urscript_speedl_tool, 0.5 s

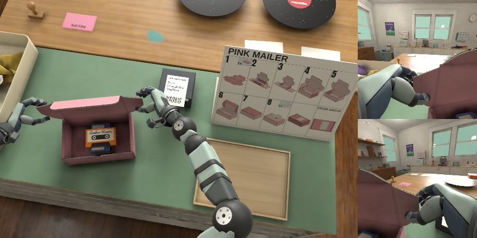R -120 949 455, -80 57 16, 8 -17 98, 35, tips 13 16 105, 17 63 105, 3 63 105, -10 64 102. L -413 948 421, 74 58 34, 30 17 -94, 36, tips 13 -15 104, 18 -63 105, 3 -63 105, -10 -64 102. Base. Camera 1100, 1 92 38, 100 -1 0

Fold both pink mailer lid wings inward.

speedl(in_tool([0.002, -0.001, 0.000, 0.00, 0.00, 0.00]), a=5) # right
rq_move(181) # right
set_thumb([0.000, 0.011, 0.000]) # right
set_index([0.000, -0.014, 0.000]) # right
set_middle([0.000, -0.009, 0.000]) # right
set_ring([0.000, -0.012, 0.000]) # right
speedl(in_tool([0.000, 0.000, 0.000, 0.00, 0.00, 0.00]), a=5) # left
rq_move(177) # left
set_thumb([0.001, -0.010, 0.000]) # left
set_index([0.000, 0.012, 0.000]) # left
set_middle([0.000, 0.011, -0.001]) # left
set_ring([0.000, 0.010, 0.000]) # left
set_base([0.000, 0.000, 0.000])
